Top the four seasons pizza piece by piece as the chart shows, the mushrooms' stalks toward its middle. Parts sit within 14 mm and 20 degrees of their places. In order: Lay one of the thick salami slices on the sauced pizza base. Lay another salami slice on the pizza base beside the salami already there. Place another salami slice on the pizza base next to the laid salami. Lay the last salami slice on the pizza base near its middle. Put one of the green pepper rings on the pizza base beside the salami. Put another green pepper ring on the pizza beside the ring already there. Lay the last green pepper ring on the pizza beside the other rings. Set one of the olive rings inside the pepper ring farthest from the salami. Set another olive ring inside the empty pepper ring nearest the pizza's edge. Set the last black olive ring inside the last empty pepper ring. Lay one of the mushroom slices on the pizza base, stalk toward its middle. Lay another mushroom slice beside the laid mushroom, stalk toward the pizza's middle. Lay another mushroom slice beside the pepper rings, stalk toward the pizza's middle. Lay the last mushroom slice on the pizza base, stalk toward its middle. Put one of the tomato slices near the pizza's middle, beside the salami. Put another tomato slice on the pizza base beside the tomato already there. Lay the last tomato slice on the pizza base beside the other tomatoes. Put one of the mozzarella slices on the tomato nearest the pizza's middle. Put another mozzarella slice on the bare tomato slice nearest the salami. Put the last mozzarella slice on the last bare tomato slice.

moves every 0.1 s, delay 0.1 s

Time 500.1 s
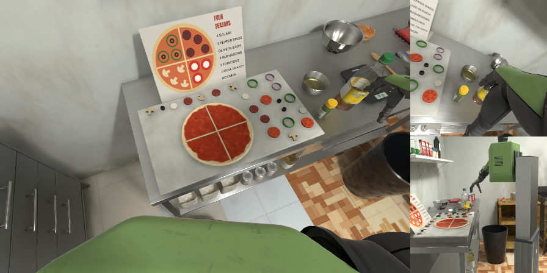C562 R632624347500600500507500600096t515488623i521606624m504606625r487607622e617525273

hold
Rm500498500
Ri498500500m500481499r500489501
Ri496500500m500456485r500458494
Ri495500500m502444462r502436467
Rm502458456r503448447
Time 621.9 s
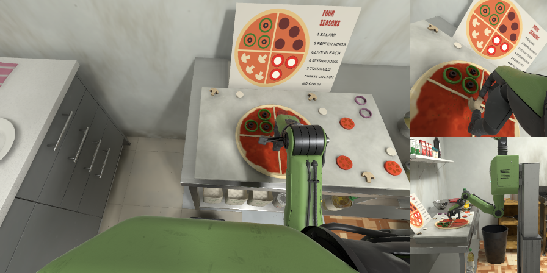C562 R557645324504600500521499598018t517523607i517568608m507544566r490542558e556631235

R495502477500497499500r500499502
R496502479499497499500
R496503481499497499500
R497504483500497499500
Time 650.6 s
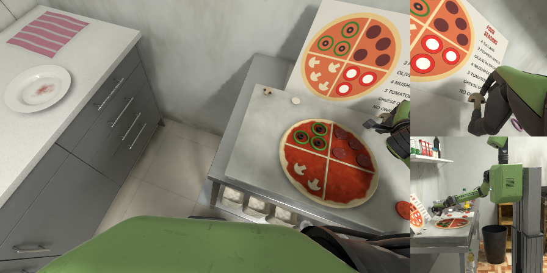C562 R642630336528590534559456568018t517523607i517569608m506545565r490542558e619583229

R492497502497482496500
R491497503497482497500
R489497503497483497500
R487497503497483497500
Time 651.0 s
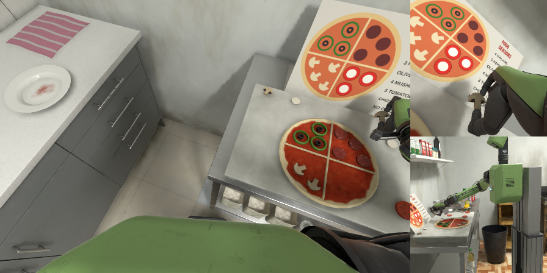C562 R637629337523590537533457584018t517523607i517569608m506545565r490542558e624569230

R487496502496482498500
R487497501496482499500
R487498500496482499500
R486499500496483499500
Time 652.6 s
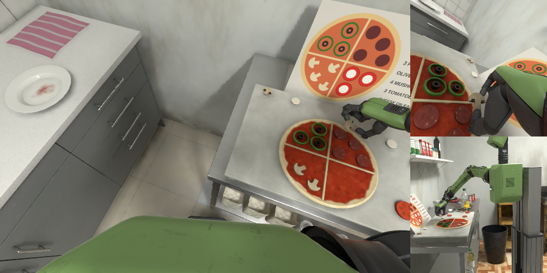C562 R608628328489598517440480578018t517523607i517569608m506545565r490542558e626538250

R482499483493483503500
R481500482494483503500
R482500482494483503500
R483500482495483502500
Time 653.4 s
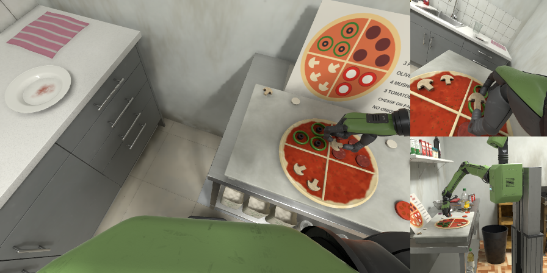C562 R591629312481598491409485538018t517524607i517569608m506545565r490542558e621529266

R484506489501487499500
R486508491503488498500
R489511493504489497500
R492512495504491496500
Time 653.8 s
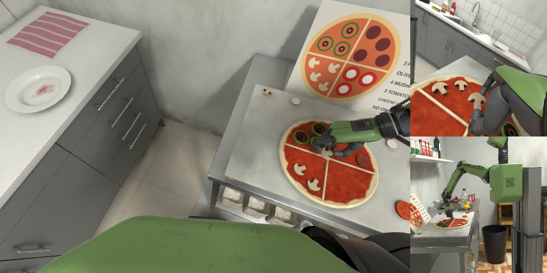C562 R584632307485598490403487519018t517524607i517569608m506545565r490542558e618528273

R495512497504494495500
R498511500505495495500
R500509500504496496500
R500508500503497496500
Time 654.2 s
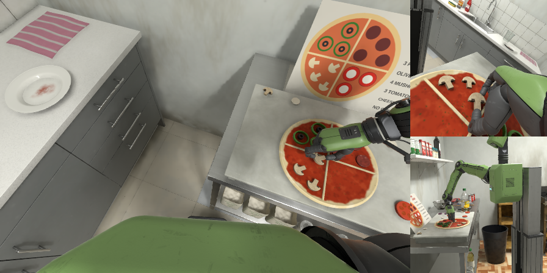C562 R583637306493600495401493508018t517524607i517569608m506545565r490542558e616528276

R499506499503498497500
R498504499502499498500
R499502499
hold
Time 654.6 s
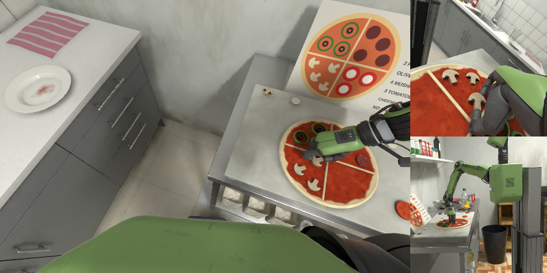C562 R583640306497600499400497506018t517524607i517569608m506545565r490542558e616529276

R500500500
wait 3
Rt499501499i500497499
Rt499500500i500499500
Rt500498500i500502500
Rt500497500i500503500
Rt500496500i500503500
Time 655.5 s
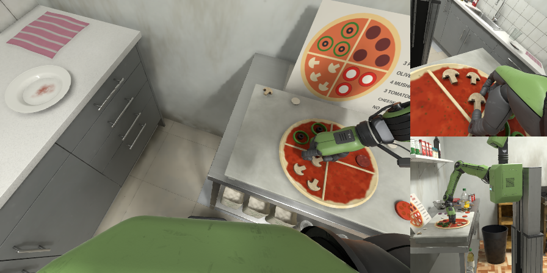C562 R583640306497600499400497506019t517523607i517569608m506545565r490542558e616529277

hold
Rt500499500i500502500m500499504r500499504
Rt500501500m500499506r500499505
Rm500499507r500498506
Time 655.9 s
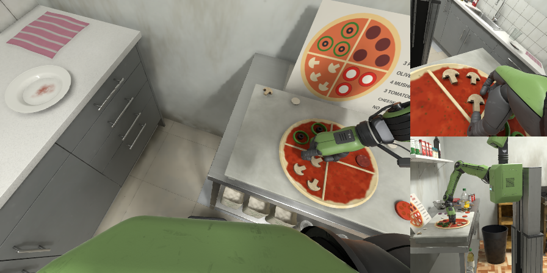C562 R583640306497600499400497506024t517519607i517572608m506545566r490542558e616529277

Rm500500505r500499505
Rm500500503
Rm500500502
hold
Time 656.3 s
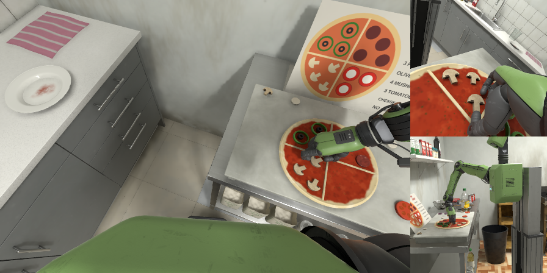C562 R583640306497600499400497506023t517520607i517573608m506544574r490540566e616529277

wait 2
R500495500e500494500
R500486500e500486500
R499479500e500480500
R499476499e500478499
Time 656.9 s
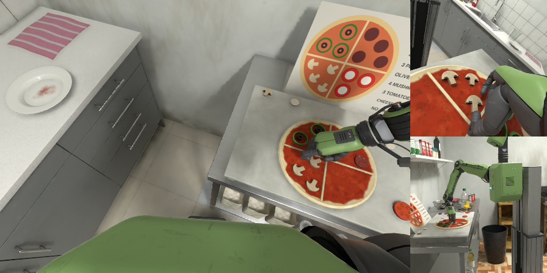C562 R583640306497600499400497506023t517520607i517573608m506544574r490540566e616529277

R500477499e500478499
R501481499e500480500
R500489499e500488500
hold
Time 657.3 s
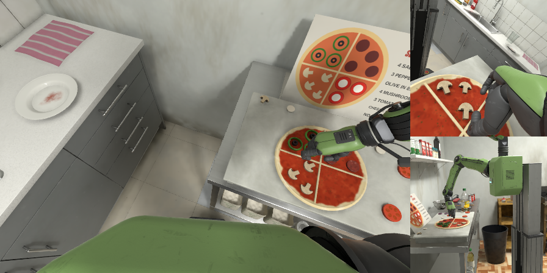C562 R583640306497600499400497506023t517520607i517573608m506544574r490540566e616528277

hold
hold
R500500501
hold
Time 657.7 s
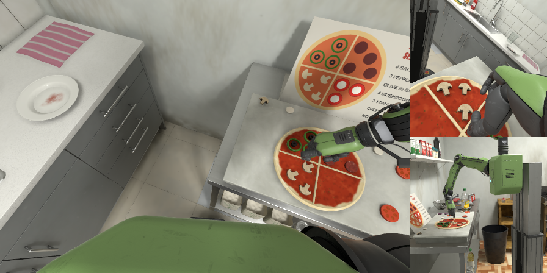C562 R583640306497600499400497506023t517520607i517573608m506544574r490540566e616529277

R499499502502503500500
R497497506505509500500
R496496508506514500500
R495495508507515501500
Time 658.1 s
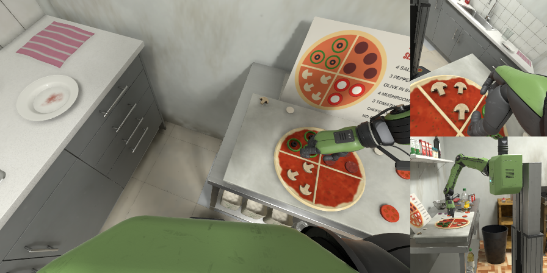C562 R582639308497600505402497518023t517520607i517573608m506544574r490540566e619529271

R494495509508516502500
R494495509507516502500
R494495509507516502500t500499500i500501500
R494495509507516502500t500500499
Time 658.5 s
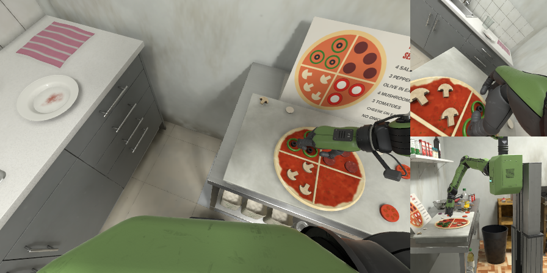C562 R579637313497599516409491540023t517520607i517573608m506544574r490540566e624533259

R496495508507517502500t499498500i499502500
R498496508506517503500t499499500i499500500
R499496507506516503500t499498500i499502499
R500497507505516502500t500499500i500501500
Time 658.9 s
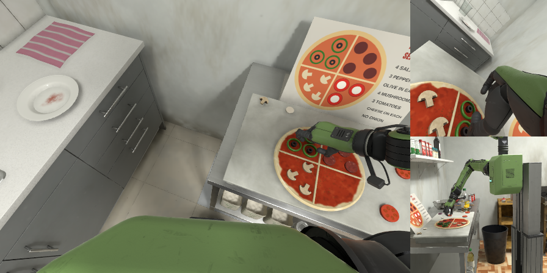C562 R578635317499597526423483561026t516519607i516575608m506544574r490540566e627541247

R501498506505517502500t500498500i500502500
R502500505505517503500
R504500504504517503500
R506500503504517503500
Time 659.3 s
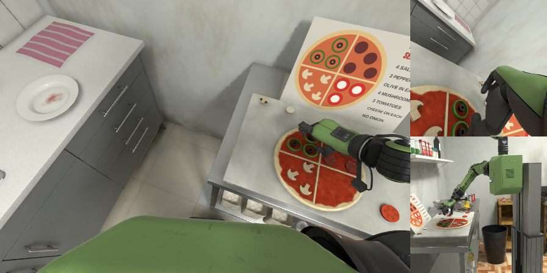C562 R580634319502595531439477576028t516517607i516576608m506544574r490540566e628549239

R506500503504517503500
R506501503504517503500
R506500503503517503500
R506500504503517503500
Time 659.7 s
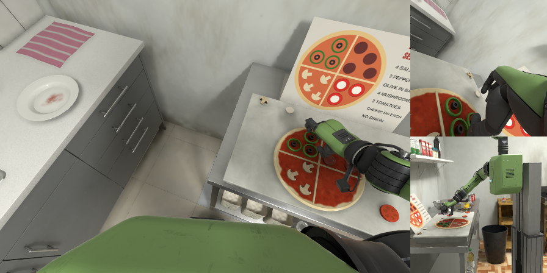C562 R583634321507593535462470587028t516517607i516577608m506544574r490540566e626562228

R506499505503517503500
R505499505503517504500
R504499506503517504500
R504499507503517505500
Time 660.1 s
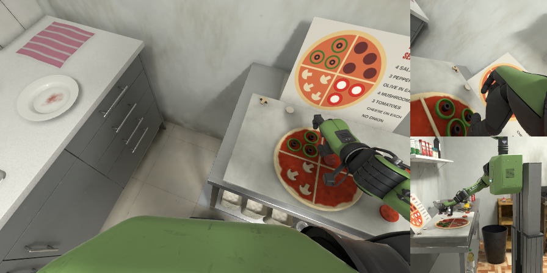C562 R586634323511592537491463593028t516517607i516577608m506544574r490540566e618581219

R503499509503516505500
R502499512503516505500
R500499515503517506500
R498499518502516507500
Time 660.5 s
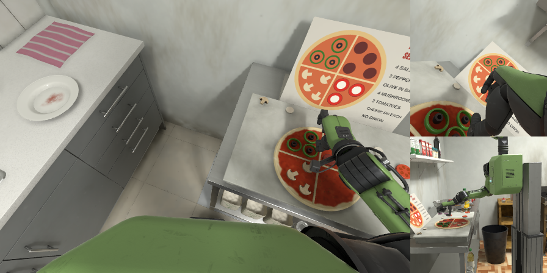C562 R587633328512592538518460590028t516517607i516577608m506544574r490540566e605601218

R495500523501515508500
R492501529499514508500
R488502534497511508500
R484502537495508508500
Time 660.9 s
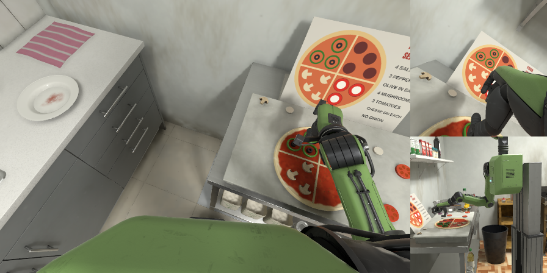C562 R584634338509593536539464585028t516517607i516577608m506544574r490540566e590616227

R482502536494504507500
R481503533493500505500
R480505530493498504500
R480506528493496503500
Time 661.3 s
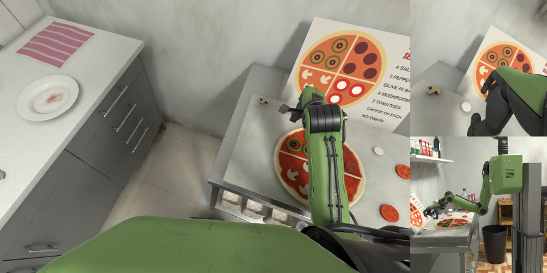C562 R576636353501597526546477586028t516517607i516577608m506544574r490540566e571626249

R481507526493495502500
R482507525493494501500
R483508523494493500500
R484509521495492499500
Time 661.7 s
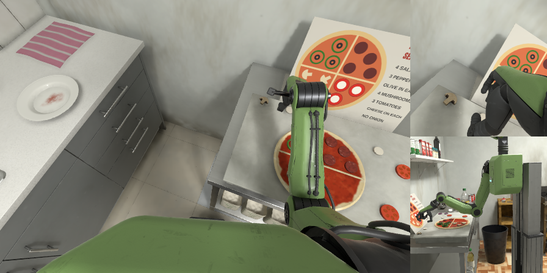C562 R567639364497599515539488591028t516517607i516577608m506544574r490540566e561625265

R484510518495492499500
R485512514495493499500
R486514510496493499500
R488514507497494499500
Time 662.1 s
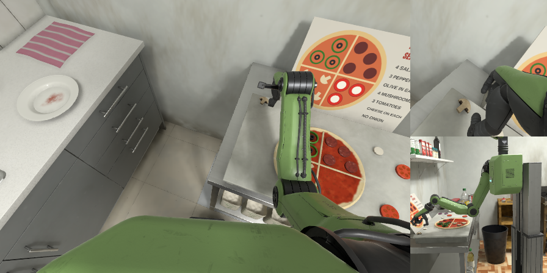C562 R561644371497600506527495596028t516517607i516577608m506544574r490540566e554622274

R490514505498494499500
R493513504498495499500
R495513502498496499500
R496512501499497499500
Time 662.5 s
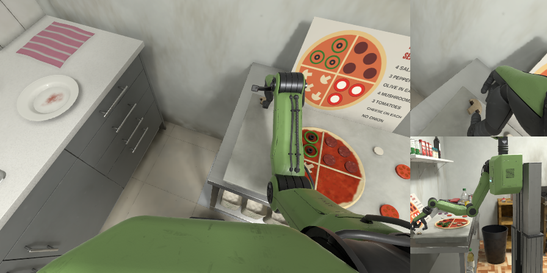C562 R557651373499600502519498598028t516517607i516577608m506544574r490540566e551622277

R497511500499498499500
R499508500
R500506500499499500500
R500506500
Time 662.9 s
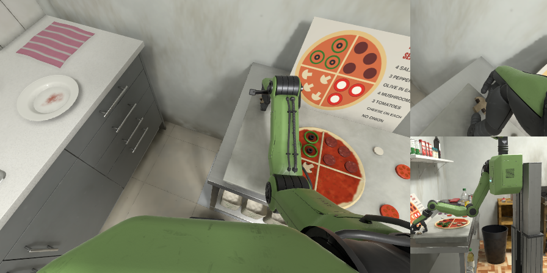C562 R556655373500600500516500599028t516517607i516577608m506544574r490540566e550622277

R500503501500499500500
R500501500
R500500500500500500500
hold
Rt500501500i500499500
Rt501505500i501495500
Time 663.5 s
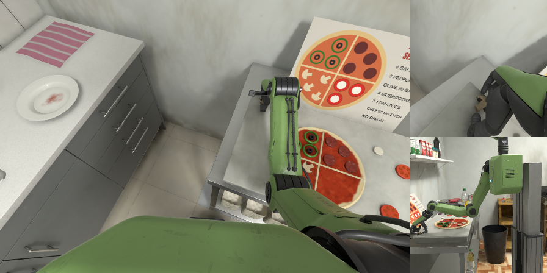C562 R556656373500600500516500599028t516517607i516577608m506544574r490540566e550622277

hold
Rt501505500i501495500
Ri500495500
Ri500495500
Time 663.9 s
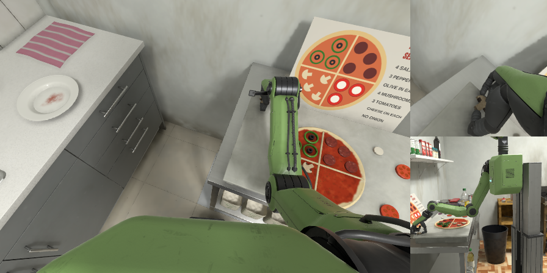C562 R556656373500600500516500599019t517522607i517570608m506544574r490540566e550622277

Ri500495500
Rt500503500i500495500
Rt500500499i500499499
Rt500502499i500498499m500500498r500500498
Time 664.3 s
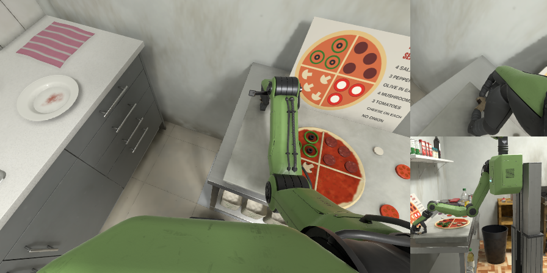C562 R556656373500600500516500599017t517523607i517567608m506544574r490540566e550622277

Rm500500497r500500497
Rt500503499i500497499m500500497
Rt500502500m500500497r500500497
Rm500500497r500501498
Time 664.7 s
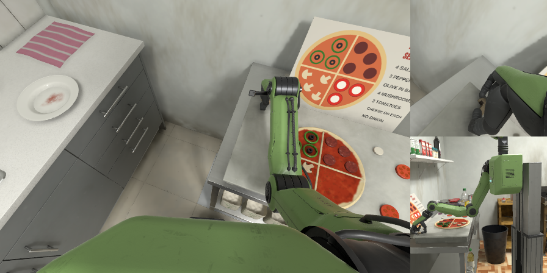C562 R556656373500600500516500599014t517525606i518565607m506544571r490540563e550622277

Rt500501500i500498500
Rt501501501i500500501m500500505r500500505
Rt499492501i498512501r500499505
Ri498514500
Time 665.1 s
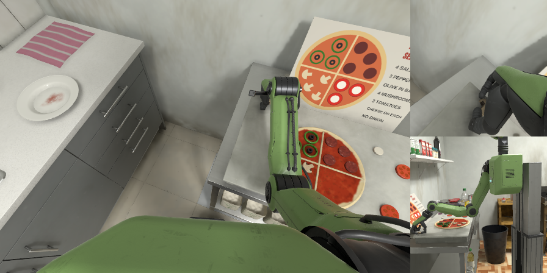C562 R556656373500600500516500599014t517525607i517566608m506543573r490540565e550622277

Rt498492501
Rt499497500
Ri500501500
hold
R500500499501502501500t501499499
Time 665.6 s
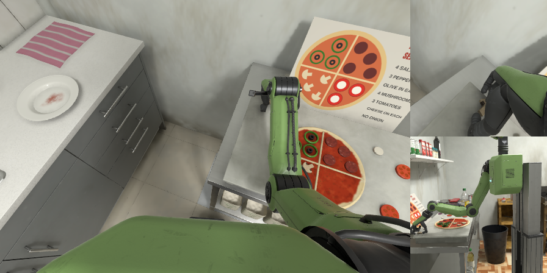C562 R556656373500600500516500599028t515517607i516577607m506544574r490540566e550622277

R502499499501507504500
R504500499502511506500
R505500499502513508500
R505501498502513508500
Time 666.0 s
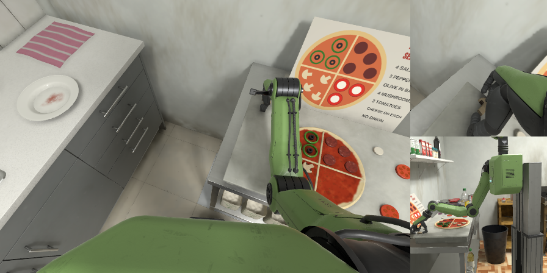C562 R557656373495600502525499597028t517517607i516577607m506544574r490540566e551622276

R506500499503512507500
R505500499502509505500
R503500499501506504500
R501500499
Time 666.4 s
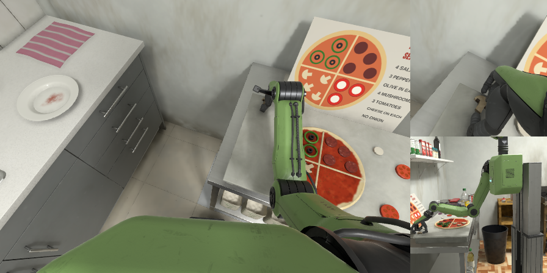C562 R559656373484598508542500591028t517517607i516577607m506544574r490540566e553623274

R500500499500501501500
hold
hold
Rt500505500i500495500
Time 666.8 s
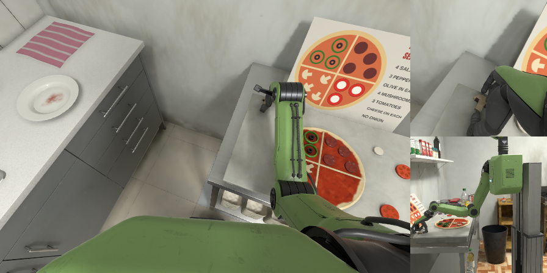C562 R559656372483598508544500590028t517517607i516577607m506544574r490540566e553623274

hold
hold
Rt500503500i500495500
Ri500495500
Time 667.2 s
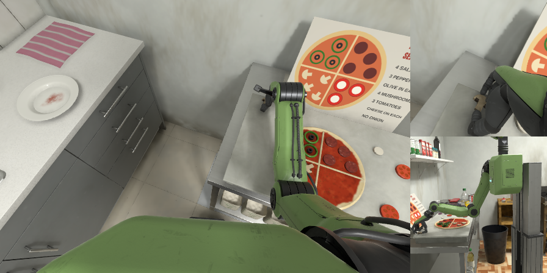C562 R559656372483598508544500590021t516522607i517572607m506544574r490540566e553623274

hold
Rt500497500i500499500
Rt500500499i500498499m500500498r500500498
Rt500501499m500500497r500500497
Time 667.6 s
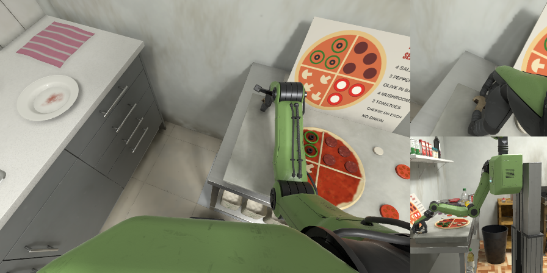C562 R559656372483598508544500590020t516521607i517569608m506544574r490540566e553623274

Rt501504499i501496499m500500497
Rm500500497r500500497
Rm500500497r500500497
Rt500503499i501495499m500500497
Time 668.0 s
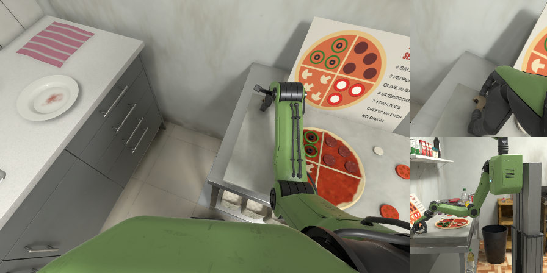C562 R559656372483598508544500590018t517523606i518568608m506544570r490540562e553623274

R500499500m500500497r500500497
R500496500501500500500m500500497r500501498
R500492500502500500500i500495498m500500497r500501498
R500490500502500500500
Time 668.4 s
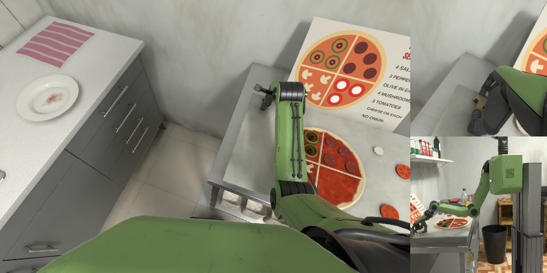C562 R559655372483598509544499590018t517523607i518568608m506544567r490541559e553623273

R500488501502500500500m500501498r500501499
R500487500503500499500
R501486499504500499500
R501485498504500499500
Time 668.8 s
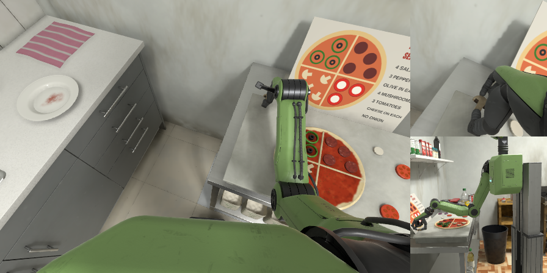C562 R559650373484598513544495590018t517523607i517568608m506545564r490542558e553623273

R501483496504500499500
R502482495505501499500
R503480494505501499500
R506479491506501499500
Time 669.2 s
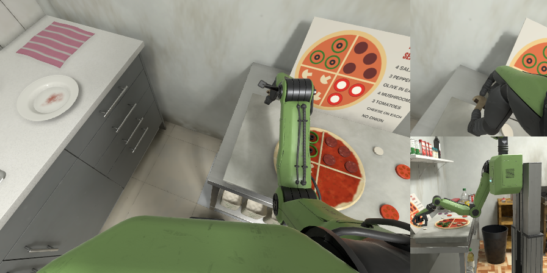C562 R560640371486597521545487589018t517523607i517568608m506545564r490542558e555624270

R508479489507502498500
R509479487508502498500
R510481484508502497500
R513483480509501496500
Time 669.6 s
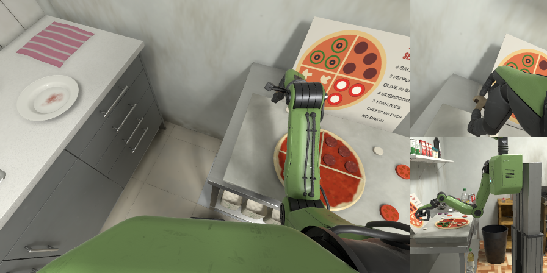C562 R564631365490594533546475585018t517523607i517568608m506545564r490542558e559626262

R515484476510501496500
R517485473509500495500t498502498r500501499
R518485471509499493500
R517486469508497491500
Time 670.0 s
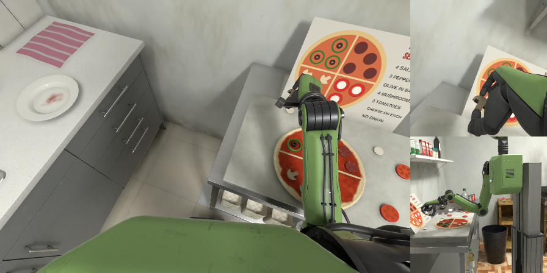C562 R572624354498589546544459580018t517523607i517569608m506545564r490543557e571626247

R515488468507494490500
R512490469506491489500
R508492471504488489500
R504495475502486490500
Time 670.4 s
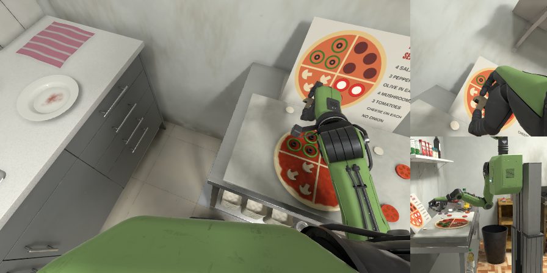C562 R578619341505584554525446581018t516523606i517569608m506545564r490543557e593615228

R500497479500485491500
R497499483499484491500
R495501487498484492500
R493502488497484493500
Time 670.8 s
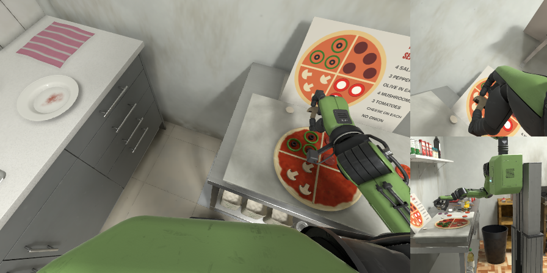C562 R576618333503584555498446584018t516523606i517568608m506545564r490543557e611594221

R493502489497484493500
R492502491496484494500
R492502491496484494500
R491502492496484495500
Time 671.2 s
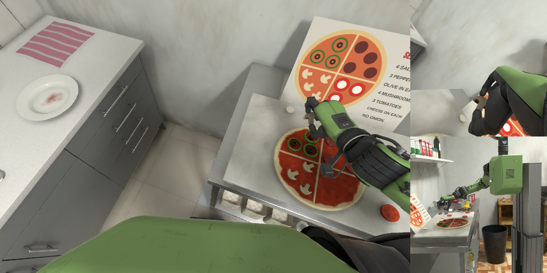C562 R573619328499586550472451583018t516523606i517568608m506545564r490543557e622574225

R491502492495484495500
R491503492495484495500
R492503492495484496500
R494503493495483496500
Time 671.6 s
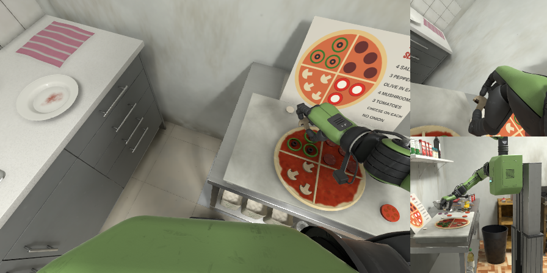C562 R569620325495590544452459577018t516523606i517568608m506545564r490543557e626561231

R495503493494483496500
R494502493494484496500
R494501494494484496500
R495501494493484497500
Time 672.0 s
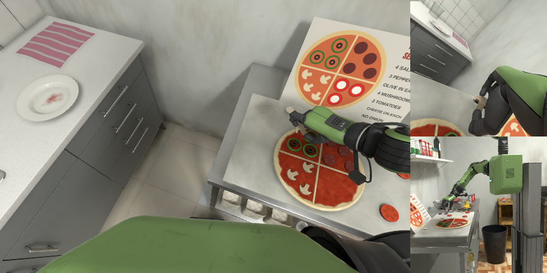C562 R566622321490593535431468565018t516523606i517568608m506545564r490543557e628546241

R496500493493484497500
R497499493493484496500
R498499492493485496500
R499498493493485497500
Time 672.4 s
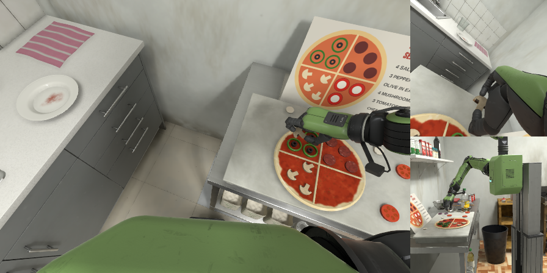C562 R565622317488597520414480547018t516523606i517568608m506545564r490543557e624529256

R500497494492485497500
R501497494492485496500
R501496495492485496500
R501495495491485497500
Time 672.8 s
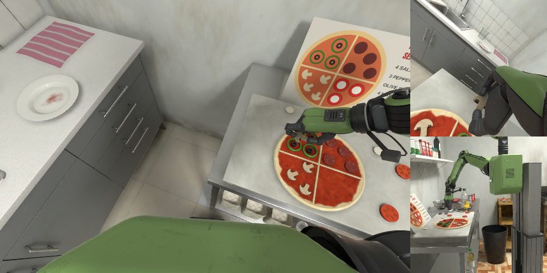C562 R565621314491599506404489528018t516523606i517568608m506545564r490543557e617519268

R501493495490485497500
R502492496491485496500
R502492496491486496500
R502492496490486496500
